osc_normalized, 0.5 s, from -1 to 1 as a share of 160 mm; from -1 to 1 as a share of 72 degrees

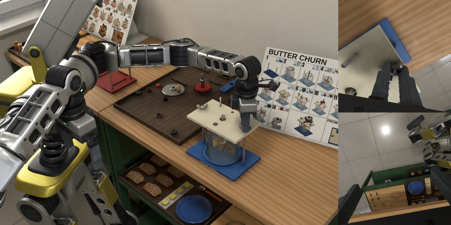R 250 -198 332, 0 0 -100, -91 41 0, 110. L 570 204 181, 0 0 -100, 34 -94 0, 15. Base. Camera 756 -806 970, -33 75 -58, 93 35 -7

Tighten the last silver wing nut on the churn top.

[0.000, 0.000, 0.000, 0.000, 0.000, 0.000, -1.00, 0.001, 0.000, -0.006, 0.000, -0.001, -0.076, 1.00, 0.000, 0.000, 0.000]
